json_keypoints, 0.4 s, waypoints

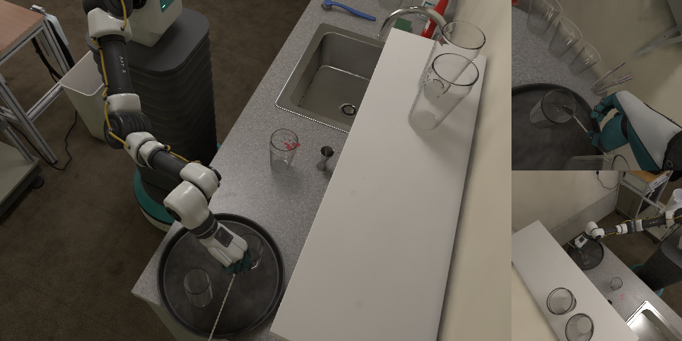R 563 -585 140, 10 -19 -98, 99 2 10, 25, tips 15 27 124, 23 66 126, 6 67 125, -10 40 66, -22 39 59. Camera 706 -867 1079, -18 50 -85, 91 41 5
{"arm": {"points": [550.8, -561.6, 257.2, 541.1, -585.2, 137.9, 585.4, -584.4, 142.4], "thumb": [15.0, 27.1, 124.2], "index": [23.4, 66.4, 125.8], "middle": [6.3, 66.8, 125.0], "ring": [-9.9, 40.2, 66.3], "little": [-21.6, 39.3, 59.4]}}

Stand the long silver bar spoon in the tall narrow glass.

{"arm": {"points": [554.1, -588.8, 221.1, 547.9, -590.5, 99.3, 591.8, -590.1, 105.1], "thumb": [15.1, 26.9, 124.2], "index": [23.8, 65.6, 125.3], "middle": [6.3, 66.9, 125.0], "ring": [-10.1, 40.3, 65.6], "little": [-21.3, 38.8, 59.7]}}
